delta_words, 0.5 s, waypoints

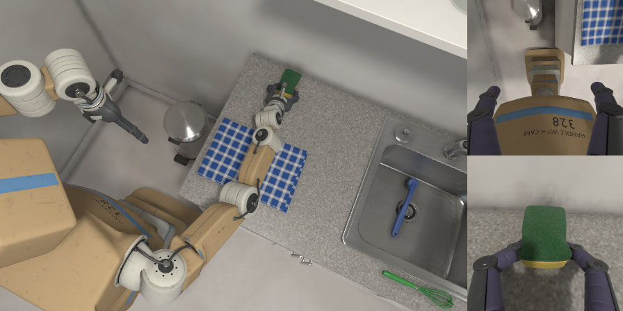R 206 1018 567, 36 53 77, 90 0 -43, 37, tips 0 -30 146, 0 24 147. L -276 712 290, 0 100 0, 90 0 -43, 126, tips 0 75 146, 0 -74 147. Camera 1956, 1 96 29, 100 -1 0

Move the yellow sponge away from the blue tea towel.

R left 1 down 2 close 10t500502500i500497499 L right 0 tipaway 0
